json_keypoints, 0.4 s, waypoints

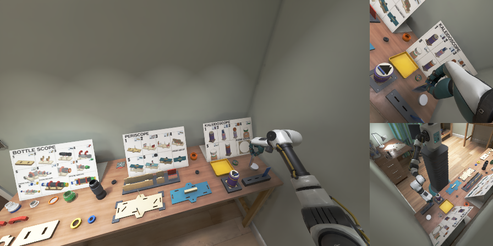R 524 -518 1023, 5 -8 -100, 93 36 2, 0, tips 15 39 124, 24 52 126, 6 53 125, -10 41 58, -22 41 53. Base. Camera 82 -22 1572, 83 -15 -54, -18 -98 0
{"arm": {"points": [517.8, -508.4, 1142.6, 514.3, -521.9, 1022.9, 532.9, -514.7, 1023.3], "thumb": [14.7, 38.7, 123.9], "index": [24.1, 51.9, 125.5], "middle": [5.7, 52.6, 125.0], "ring": [-10.0, 41.3, 58.0], "little": [-21.6, 40.6, 52.7]}, "base": [0.0, 0.0, 0.000]}

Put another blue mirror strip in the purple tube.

{"arm": {"points": [461.9, -398.9, 1185.9, 480.3, -421.2, 1069.1, 493.1, -405.9, 1069.9], "thumb": [17.9, 58.5, 115.5], "index": [21.0, 41.2, 120.7], "middle": [5.4, 43.5, 120.2], "ring": [-10.0, 41.8, 57.1], "little": [-21.4, 41.0, 51.8]}, "base": [0.0, 0.0, 0.001]}
